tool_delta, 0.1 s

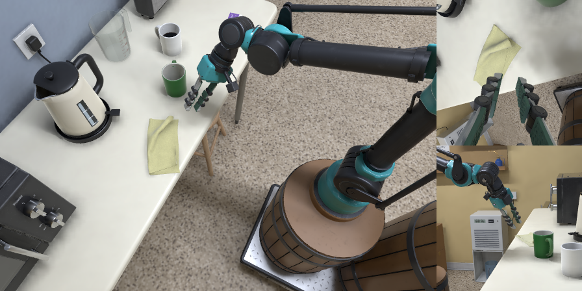R -56 750 534, -46 85 -27, 79 52 31, 25. Camera 1766, 2 89 47, 100 -2 0

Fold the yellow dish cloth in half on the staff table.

R481486514492506515500
